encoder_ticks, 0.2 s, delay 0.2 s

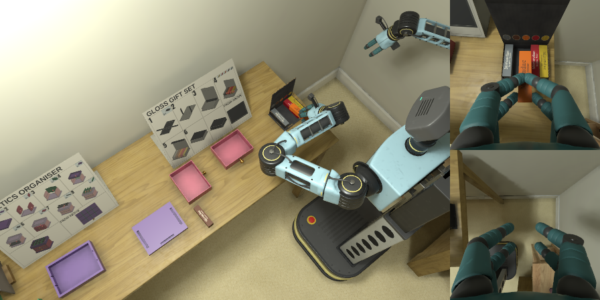R joints 108 78 -93 117 -93 86 -51, 477 -331 221, 34 0 -94, 0 -100 0, 32, tips 19 -24 131, 19 24 131, -19 24 131, -19 -25 131. L joints 77 30 -89 125 -137 97 6, 444 48 108, 57 3 -82, 6 -100 0, 0, tips 19 5 129, 19 -5 130, -19 -17 130, -19 17 130. Torso joints 631. Base. Camera -11 764 1515, 34 -23 -91, -59 -81 -2
3280,2932,988,3374,994,3022,1467,32,19,-24,131,19,24,131,-19,24,131,-19,-25,131,2928,2386,1037,3473,491,3147,2115,0,19,5,129,19,-5,130,-19,-17,130,-19,17,130,631,0,0,2048

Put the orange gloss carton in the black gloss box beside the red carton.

3280,2933,989,3375,994,3022,1467,33,19,-24,132,19,25,132,-19,24,131,-19,-24,131,2908,2387,1011,3398,456,3074,2075,0,19,-14,117,19,26,108,-19,16,111,-19,-16,111,631,0,0,2048
